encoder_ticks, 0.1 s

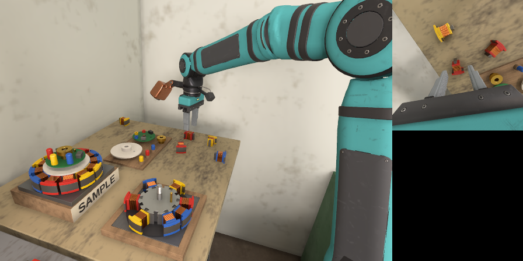R joints 27 9 99 0 71 -31, 665 -302 62, 0 0 -100, -8 100 0, 47. Base. Camera 215 364 408, 49 -77 -42, -83 -56 6
2351,2151,3180,2049,2861,1693,47,0,0,2048

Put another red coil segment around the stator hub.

2351,2154,3182,2048,2856,1694,47,0,0,2048
